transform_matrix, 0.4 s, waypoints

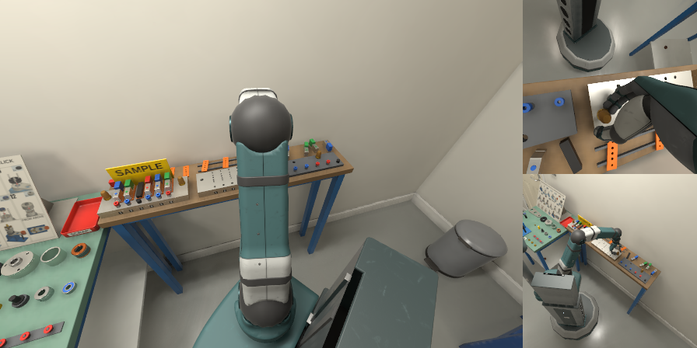R 360 -400 61, 3 -60 -80, -4 80 -60, 36, tips 15 21 124, 24 73 125, 6 71 125. Base. Head -53 44. Camera -11 107 600, 43 -57 -69, -80 -60 0
matrix: -0.999 -0.040 0.033 0.360 -0.052 0.796 -0.603 -0.400 -0.002 -0.604 -0.797 0.061; gripper: 0.036; thumb: 0.015 0.021 0.124; index: 0.024 0.073 0.125; middle: 0.006 0.071 0.125
base: 0.000 0.000 0.000
head: -0.924 0.768

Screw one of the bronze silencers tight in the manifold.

matrix: -0.999 -0.036 0.030 0.360 -0.047 0.796 -0.603 -0.400 -0.002 -0.604 -0.797 0.060; gripper: 0.026; thumb: 0.015 0.027 0.124; index: 0.024 0.065 0.126; middle: 0.006 0.070 0.125
head: -0.911 0.763
